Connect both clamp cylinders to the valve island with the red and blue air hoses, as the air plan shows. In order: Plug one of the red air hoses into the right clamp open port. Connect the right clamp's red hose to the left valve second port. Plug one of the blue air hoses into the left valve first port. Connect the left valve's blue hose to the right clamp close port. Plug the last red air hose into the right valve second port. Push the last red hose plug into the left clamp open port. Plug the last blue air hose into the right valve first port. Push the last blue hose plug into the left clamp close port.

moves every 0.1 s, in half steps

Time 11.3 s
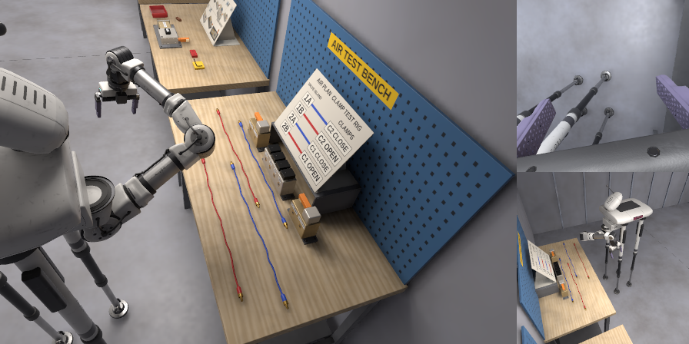C546 R391690488474597505581518555110e474668435

hold
B500502500
B501506500
B502512500
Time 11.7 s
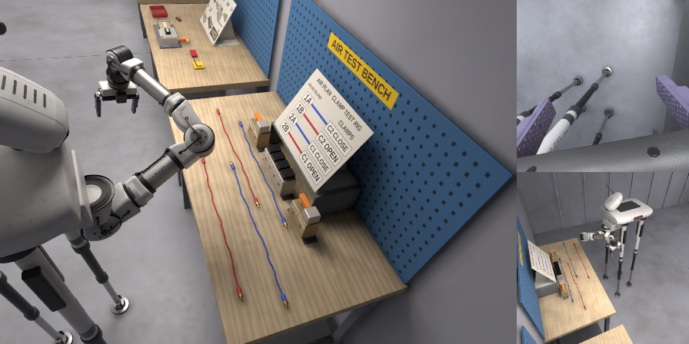C546 R391689489474597506581518555110e474668436

B503518500
B503523500
B504528500
B505532500
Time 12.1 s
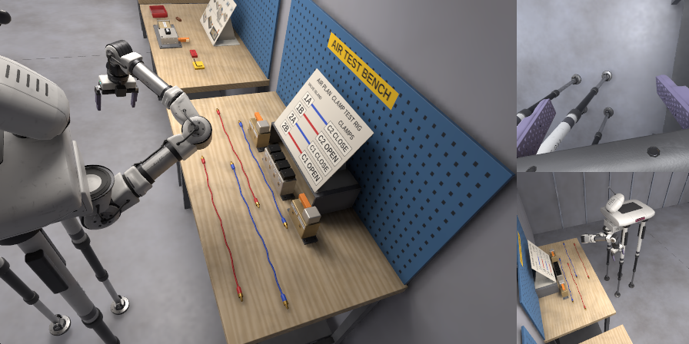C546 R387689499474597506581518555110e471668445

B505535500
B505538500
B506540500
B506541500
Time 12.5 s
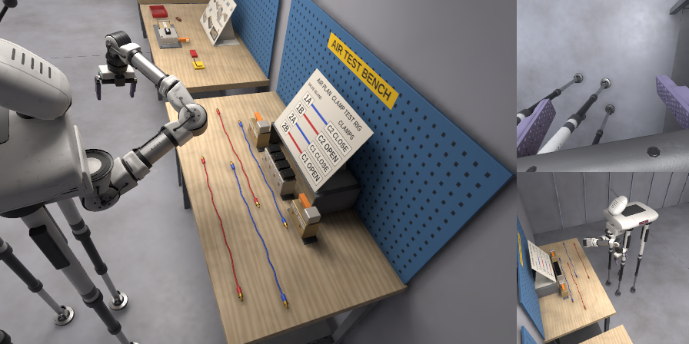C546 R382689516474597505581518555110e466668461

B506542500
B506541499
B506539499
B505537500
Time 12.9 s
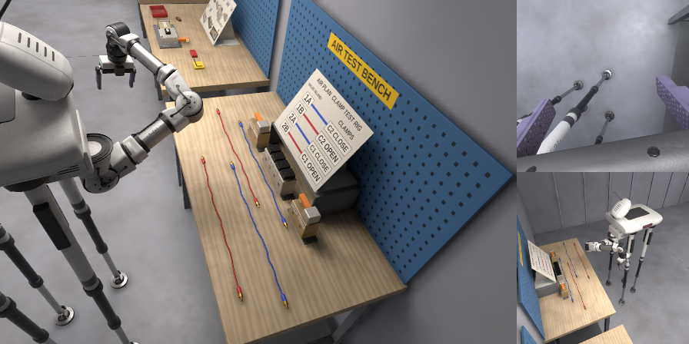C546 R377690533474597505581518555110e460668478

B505534500
B504530500
B504526500
B503521500
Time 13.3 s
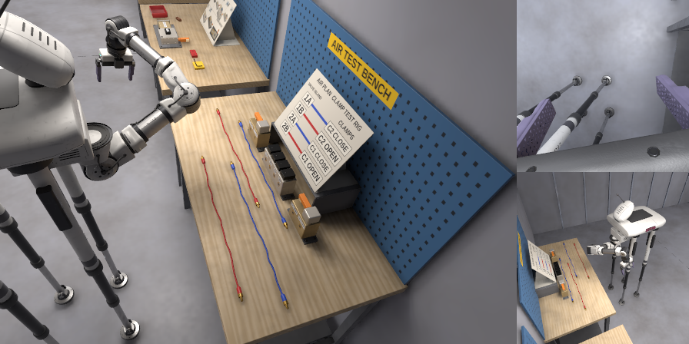C546 R373690545474597505581518555110e456668491

B502515500
B501509500
hold
hold
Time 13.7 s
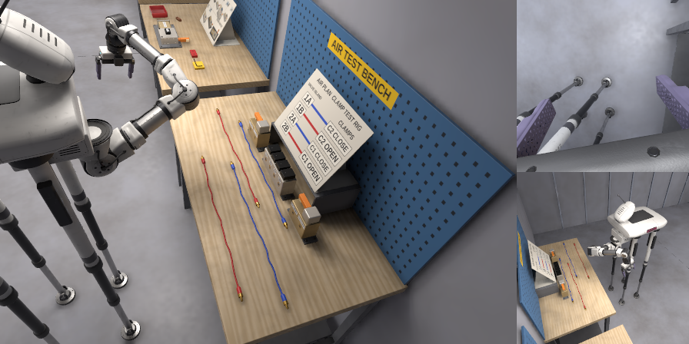C546 R372690548474597505581518555110e454668495

hold
hold
hold
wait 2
R498500504501500502500
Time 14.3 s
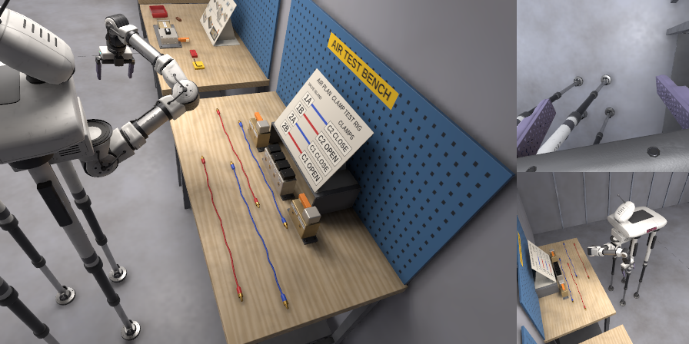C546 R372689548474597505581518555110e454668495

R497502508503502503500
R495502512504502505500
R493502517507502505500
R489502521508504506500e502496496
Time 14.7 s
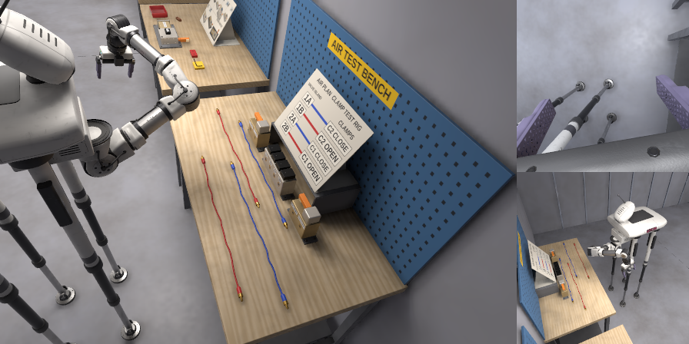C546 R371690550472595509581519555110e455669495

R489504523509504508500e503496495
R488504529511504509500e503502497
R487504533512506511500e504506499
R485502537513506512500e504508499
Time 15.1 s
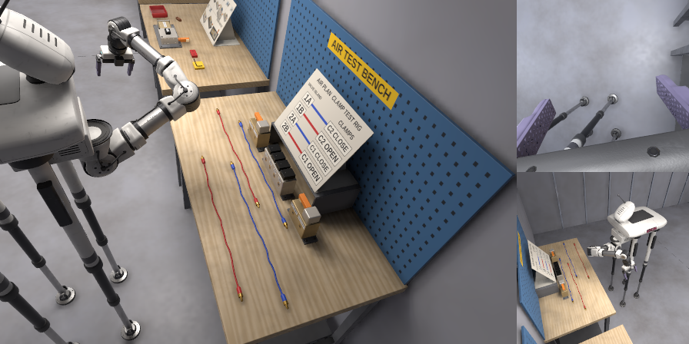C546 R368691557466592517582520553110e455669495

R485500540515504514500e506504495
R486498544518506514500e506504495
R486496547519506515500e506508498
R484494549522506516500e507508496
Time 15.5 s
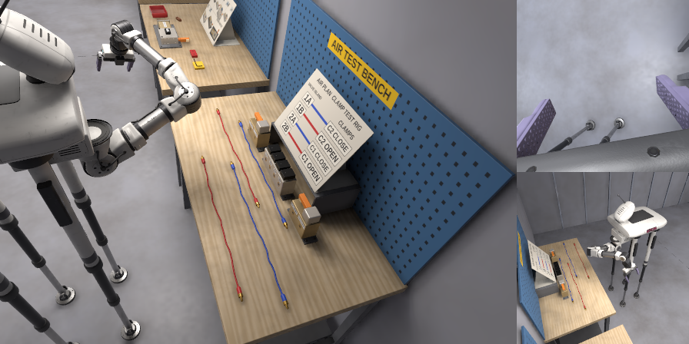C546 R365690566458586530582522553110e456670494

R485492553523506517500e507510496
R487490554524504519500e508508493
R487486554527504519500e508508493
R489482555529504517500e507510496
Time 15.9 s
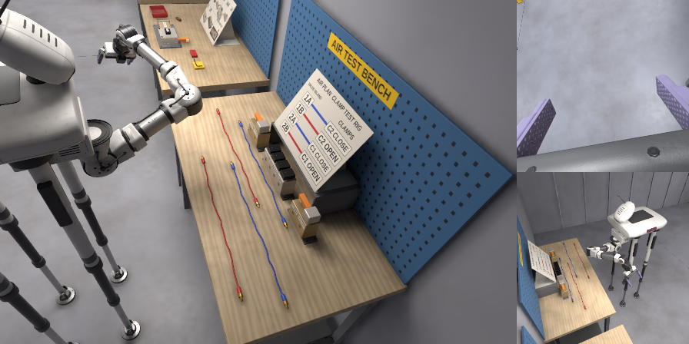C546 R361688578449572546581523554110e457671494

R491480553530504519500e509510495
R491474550531502520500e509508492
R491472548534500521500e509510492
R493468543536500519500e509508492
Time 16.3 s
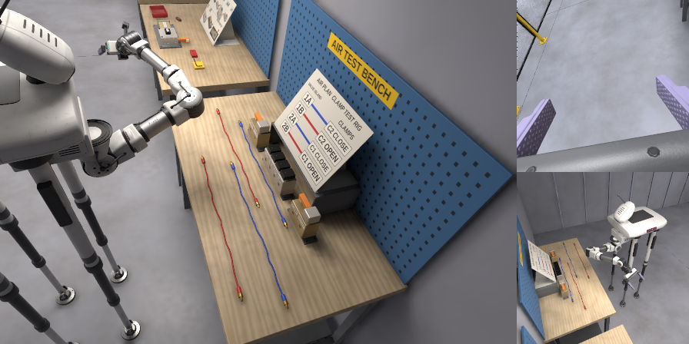C546 R359683589440552561578522558110e459674493

R495464539536498519500e509512495
R497460532537496521500e510514494
R498458525540494521500e509512492
R498454515541492520500e509512492
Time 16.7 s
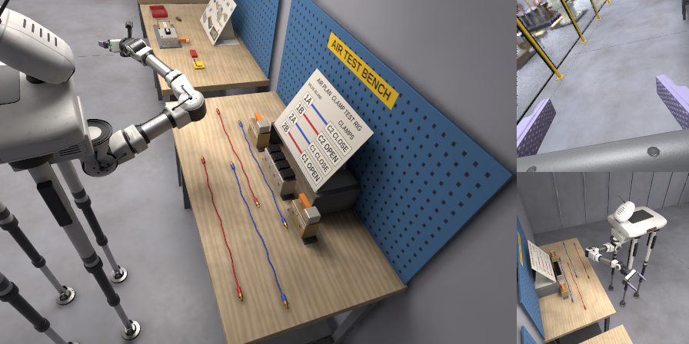C546 R359674597433524570574515566110e460676491

R497448505543492521500e507516496
R496442495545488521500e507516496
R497436484550486520500e506516498
R500428473554484519500e506520500
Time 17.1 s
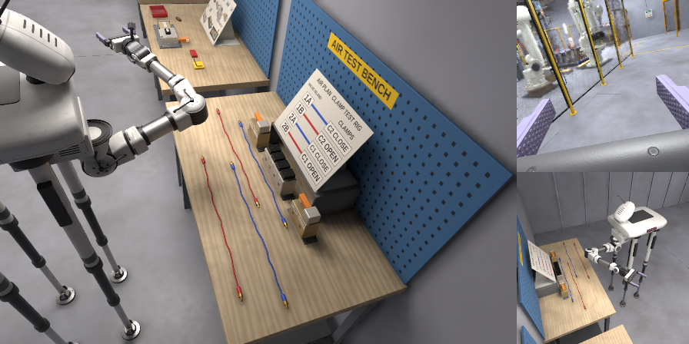C546 R358662596426489566567502575110e462679490

R500420457558482518500e504526505
R501416441563480520500e501526507
R506412428567480521500
R513412414572480522500
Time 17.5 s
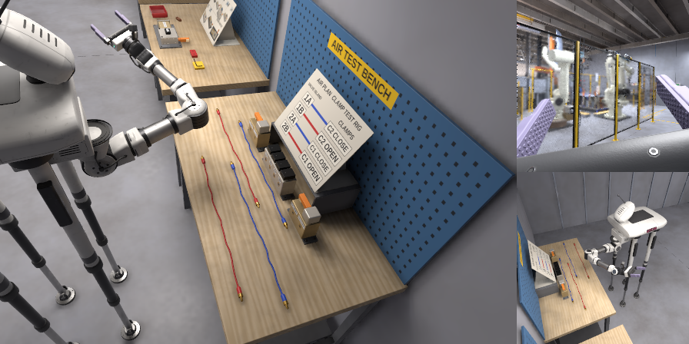C546 R358644584422453542558474578110e463684491

R519420401576480523500
R530434391579482524500
R539450383579482524500
R547470381581482525500
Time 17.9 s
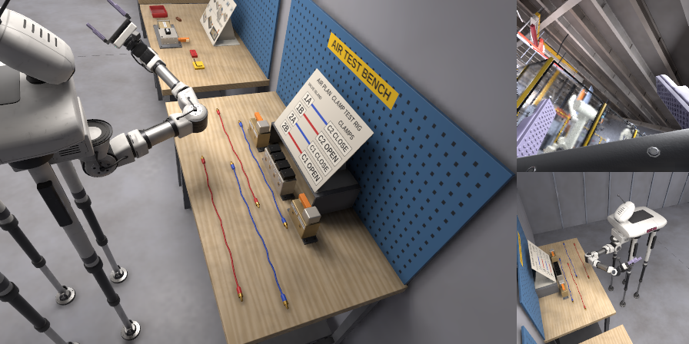C546 R364629561429429496555442560110e462691494

R554494380581482525500
R563516381580482528500
R571532381580480531500
R587546381583480536500
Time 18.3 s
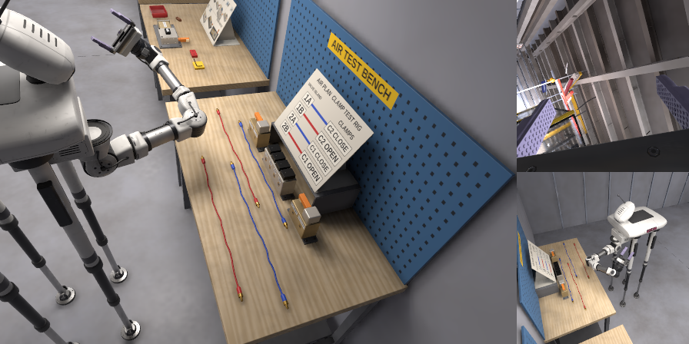C546 R378632534447435446563427527110e460700497

R612554367589482552500
R642550346592486574500e501568489
R654534333583492592500e509572474
R649524327570496595500e511574464
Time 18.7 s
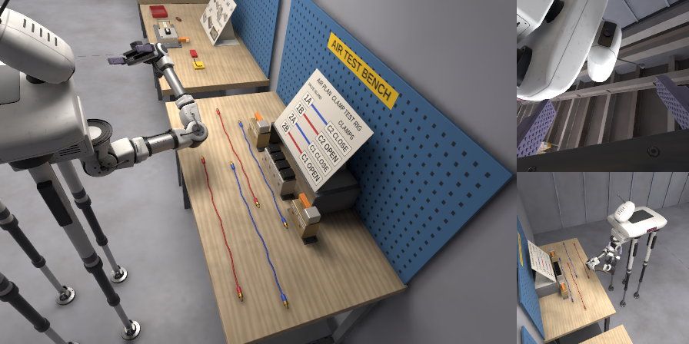C546 R405642502478466409592461493110e460714495

R632526326559496592500e510570460
R615534327554496586500
R594542335550496578500
R572546349548496570500
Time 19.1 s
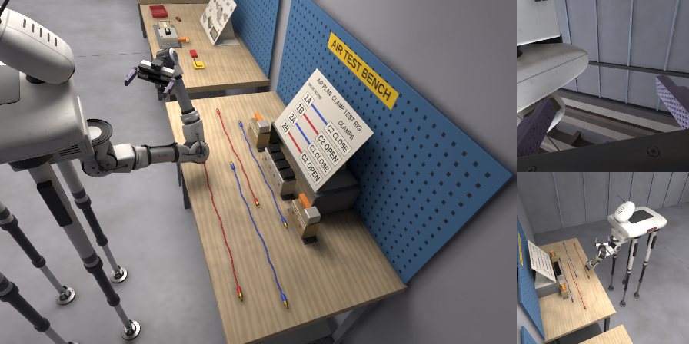C546 R430649465492498400596527492110e462728486

R554544365543496561500
R542540381539494554500e496514495
R534538393539492548500e492504512
R529538403537492545500e492496518
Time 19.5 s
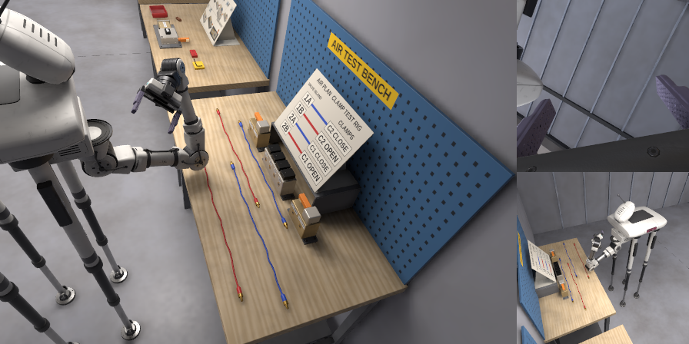C546 R439659438490527404577563509110e461732484

R526540411534490542500e493492517
R525546417534490539500e492490518
R522550422532490536500e492490518
R519552425531490532500e495490518
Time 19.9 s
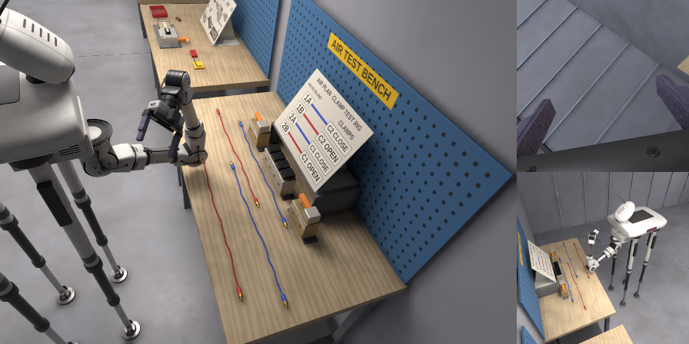C546 R444669420484547413555577532110e460730487

R523552426527492524500e498486513
R526546427521496518500e502482509
R530542423518500511500e507474505
R538538419514504501500e513466499
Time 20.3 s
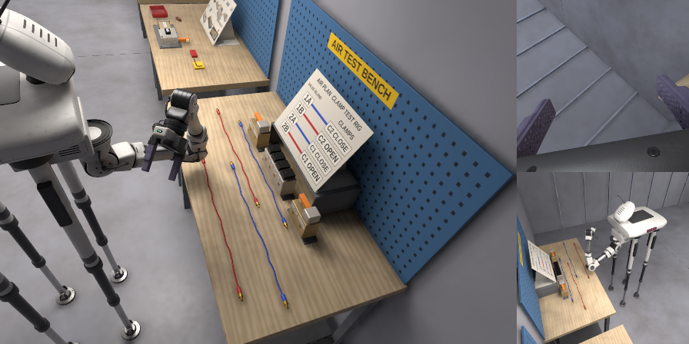C546 R449680404478560423543577547110e461726489

R545534415509508492500e516460497
R552536414507510486500e517456495
R556538416504512480500e519452491
R561542417503512476500e519452486
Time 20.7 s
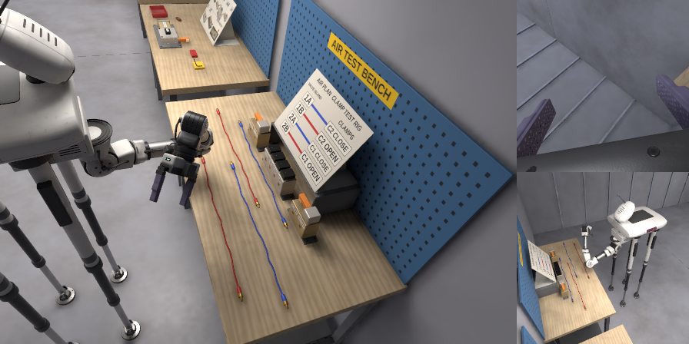C546 R459688386478567429554569548110e465716487

R563546423503512473500e516450488
R564552430505512472500e515448487
R565556438505510472500e514454485
R566558448506510471500e511456488
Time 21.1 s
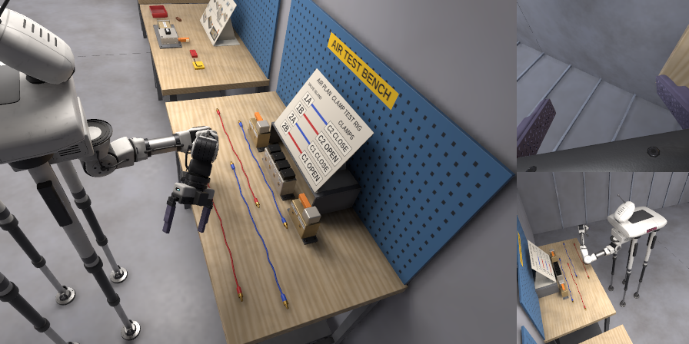C546 R472699371484573434571556544110e468706484

R564560457506510471500e508458491
R563558466507510472500e508462488
R561556473509510471500e506462489
R559554480509510471500e505466490
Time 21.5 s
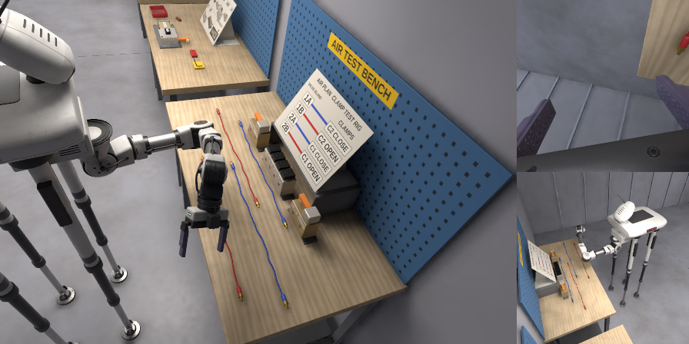C546 R485712364494579439584537540110e470698481

R556550488509510474500e503472492
R553546493509510476500e504472489
R547542496510508478500e502472493
R544536499508508479500e502474490
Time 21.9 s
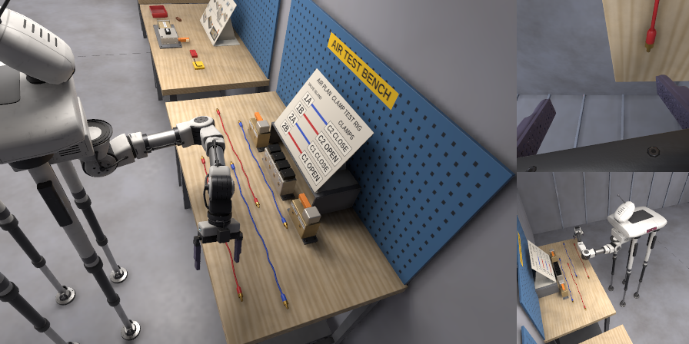C546 R496722362504584445592519535110e471692479

R540532503508508482500e502478490
R535528504508506485500e500480494
R530522503507506486500e500482494
R525520504506504489500e502490493
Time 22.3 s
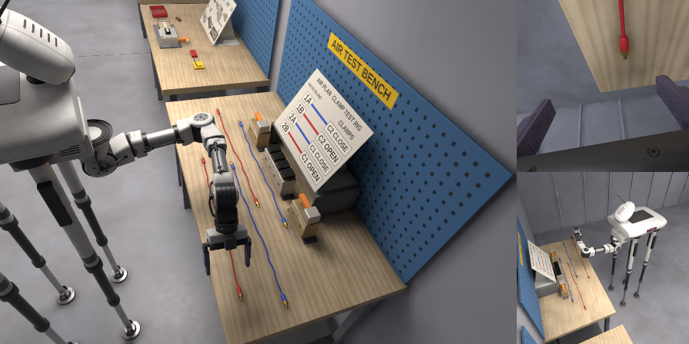C546 R504728362511586450595506531110e471688477

R520514504506504492500e500490497
R514510504505502493500e500492497
R508506503502502496500e498494501
Re500500500
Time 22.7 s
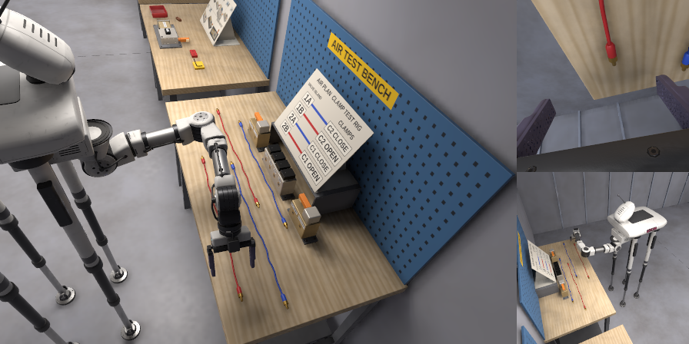C546 R507731363514587452596500529110e471686476

hold
hold
R500504500500500500460
R500514500500500500460
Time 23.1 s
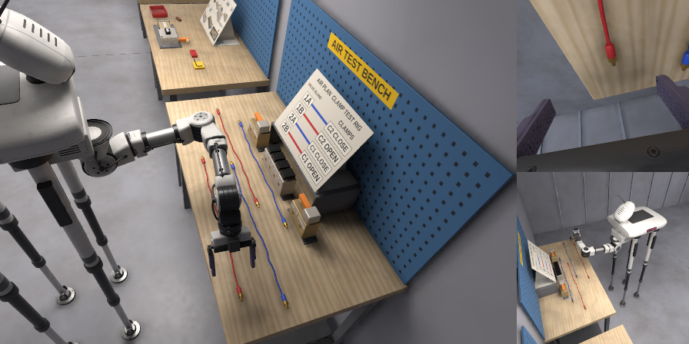C546 R507731363514587452596500528110e471687476

R500528500500500500460
R500538500502500499460
R500544500502498499460e501516502
R499540498500498500460e502510499
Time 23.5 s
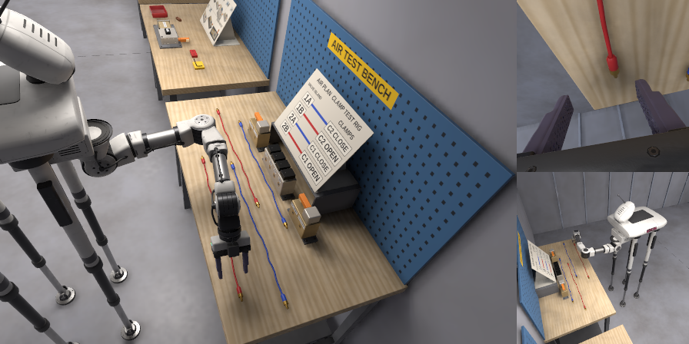C546 R507738363515587453596500529061e472690477

R500530497
R502514499
hold
hold
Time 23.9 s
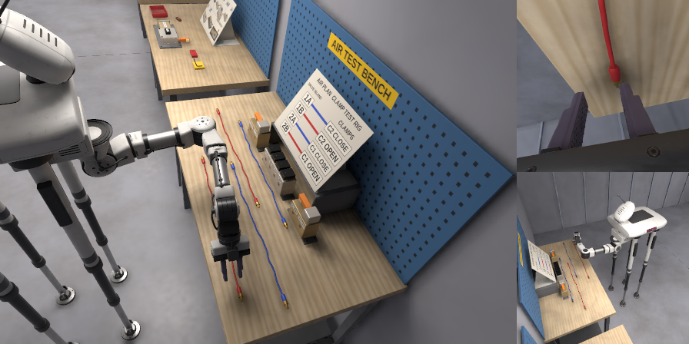C546 R507742363515587453596500529036e472692476

hold
R512510492
R524522485500498500500
R525538480500496500500
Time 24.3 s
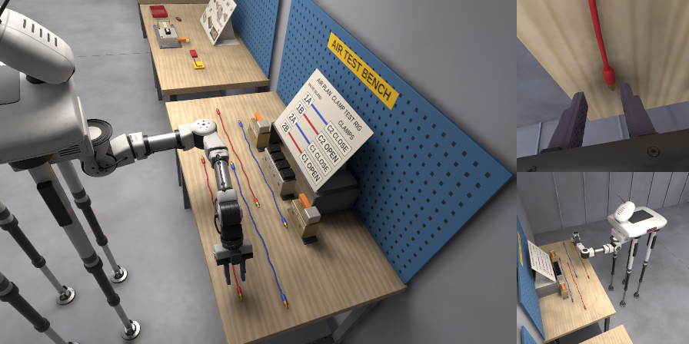C546 R511746361515587453595500530036e473693474

R523546480
R517546483
R509538489e508514488
R505524493
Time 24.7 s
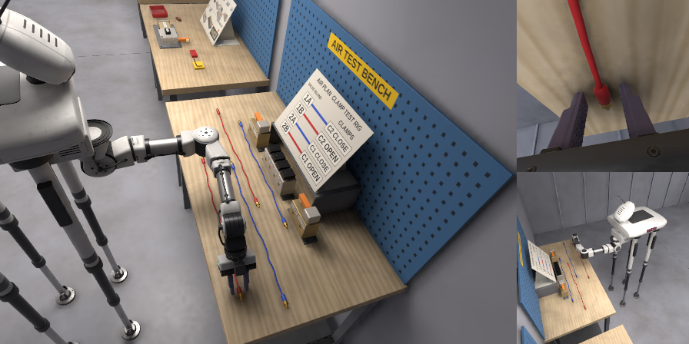C546 R514755357515587453595500531036e475698470

R503512497
hold
hold
R500502500500500500464
R500500500
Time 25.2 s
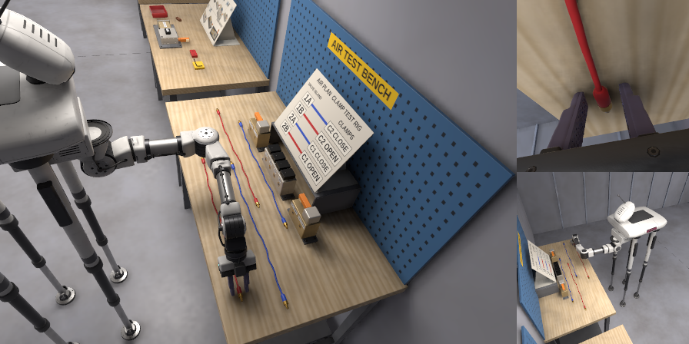C546 R514755357516587453595500531035e475698470

hold
hold
hold
hold
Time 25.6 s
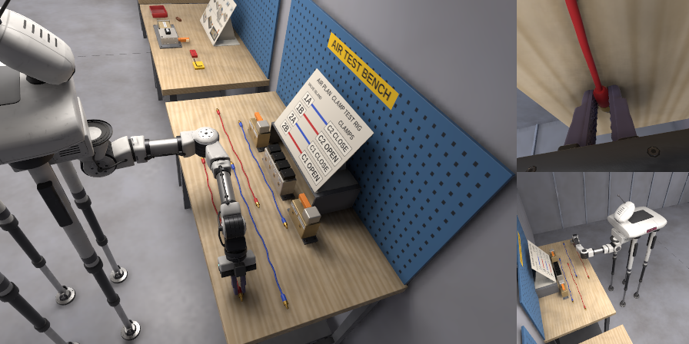C546 R514755357516587453595500531014e475699470

R497484505
R495466512500496500500
R496454525500486500500
R498452534500476500500e487458528
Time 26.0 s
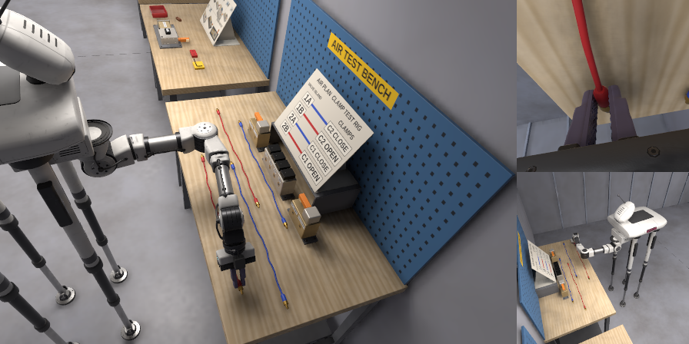C546 R513748361519587454593500538014e474695472

R504458541500468500500
R508466546500464500500
R514474549500462500500
R516478552500464500500
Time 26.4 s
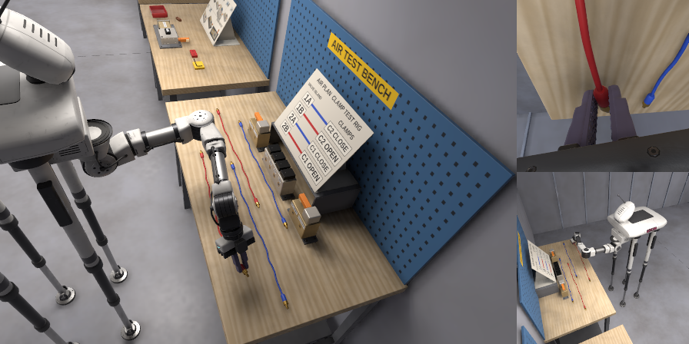C546 R515741371531586460579500561014e470687479

R516482552500464500500e483474526
R519484552499462498500e483474523
R519488552499462498500e485478519
R519492552500464500500e485482519
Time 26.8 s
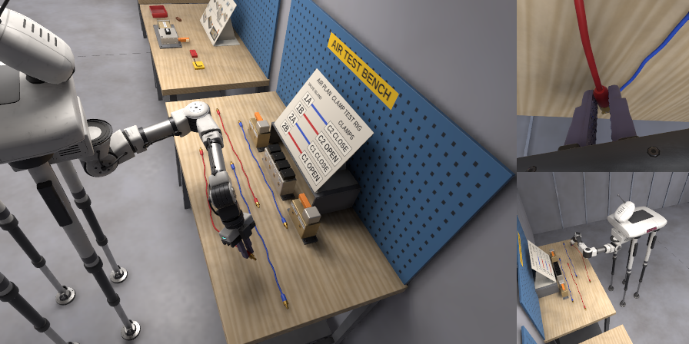C546 R519738383541586470559500581014e466682485

R521494554500464500500e486484518
R522496555500464500500e488486513
R523498557502464499500e489488512
R525500555502464499500e491490511
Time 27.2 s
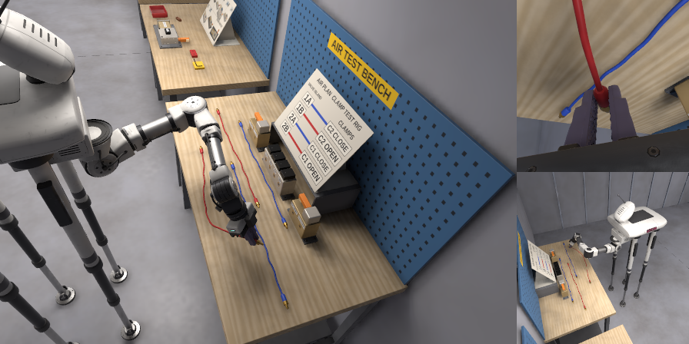C546 R524737395548586482535500594014e463679488

R525502555502462499500e492488507
R525502555500462500500e492490507
R526502557500464500500
R527506558502464499500
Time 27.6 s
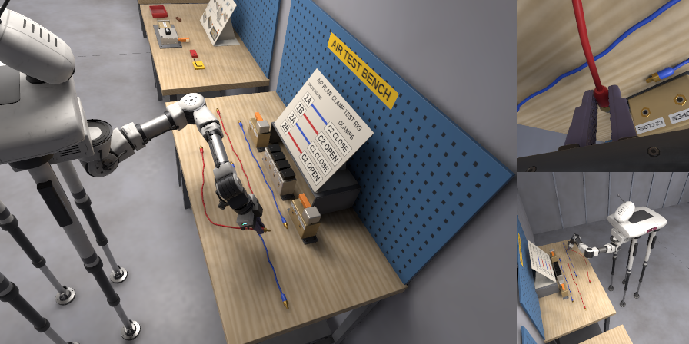C546 R530737407552586496507500600014e462678490

R528510556502464499500
R532510554499462498500
R533512556499462498500e502500499
R536514556502464499500e505500493
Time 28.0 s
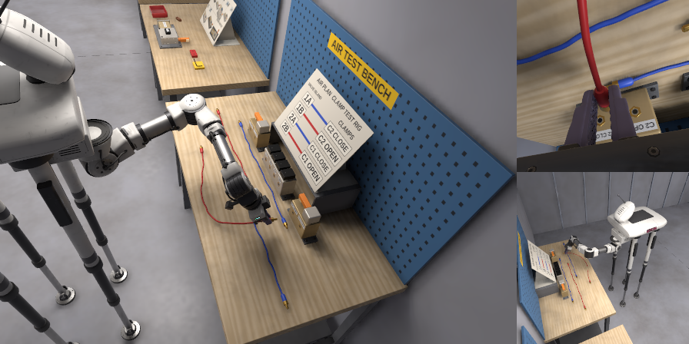C546 R537740419551585511479500598014e462678490

R538516549502472499500e506508495
R537518539500482500500e508512493
R532518530500490500500
R524514519
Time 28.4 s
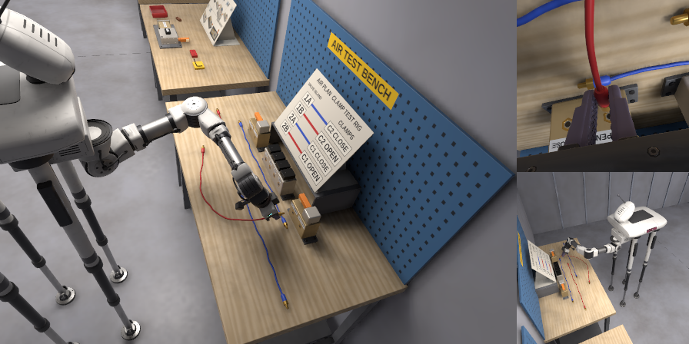C546 R545744427550585517467500594014e463681489

R514508507
R504502502
R500500500
hold
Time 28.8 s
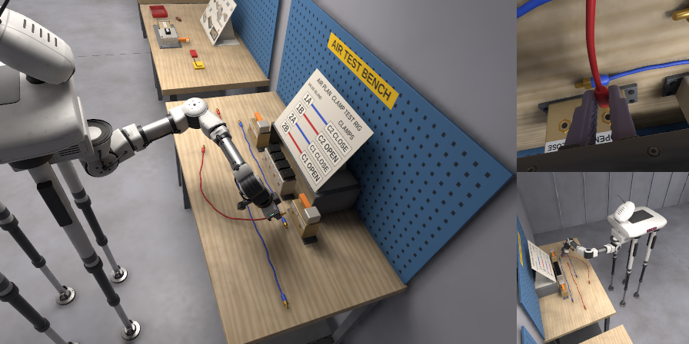C546 R546745428550585517467500594014e464682489

hold
hold
hold
hold
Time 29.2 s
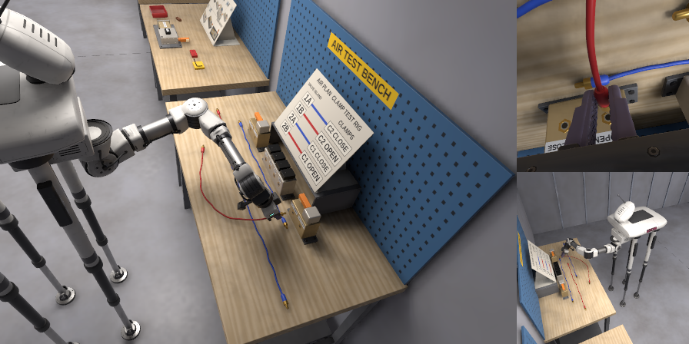C546 R546745428550585517467500594014e464682489

R511500501500498500500
R520500501500496500500
R524502503
R524500506
